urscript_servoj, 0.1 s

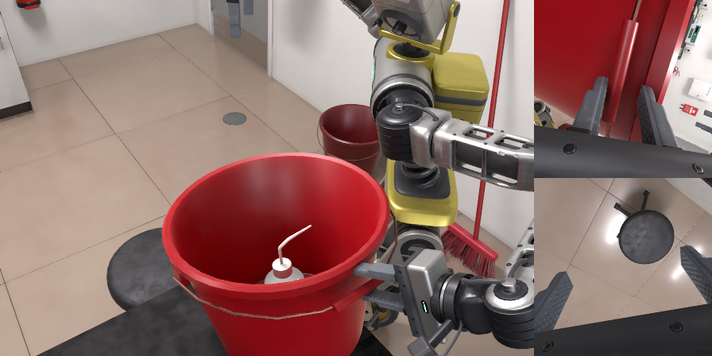R joints 131 -5 -85 50 123 -115 64, 401 45 1301, 0 0 -100, 0 100 0, 110. L joints 74 147 -83 85 -16 92 -5, 99 571 1150, 75 -45 -49, 38 -31 87, 32. Torso joints 430. Camera 155 1048 1725, 14 -75 -64, -98 -19 1
servoj([2.2816, -0.0839, -1.4914, 0.8677, 2.1452, -2.0098, 1.1114]) # right
rq_move(0) # right
servoj([1.2992, 2.5601, -1.4511, 1.4773, -0.2789, 1.6026, -0.0949]) # left
rq_move(182) # left
set_torso([0.430])

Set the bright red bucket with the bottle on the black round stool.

servoj([2.2825, -0.0819, -1.4908, 0.8675, 2.1458, -2.0109, 1.1111]) # right
servoj([1.3659, 2.5592, -1.3196, 1.4989, -0.3411, 1.6270, 0.0572]) # left
rq_move(180) # left
